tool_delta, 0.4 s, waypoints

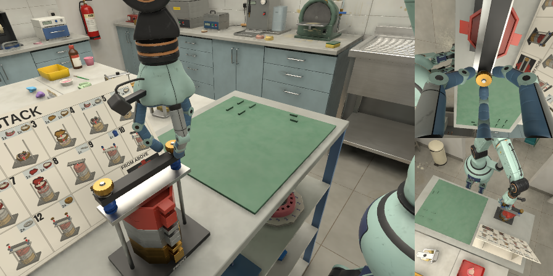R -75 250 381, 0 100 1, -48 0 88, 34, tips 0 -25 146, 22 12 146, -21 12 146. Base. Camera 476, -3 53 84, 100 5 0

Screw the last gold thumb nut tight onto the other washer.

R499501500500500502492t500504500i496498500m503498500 B500500500
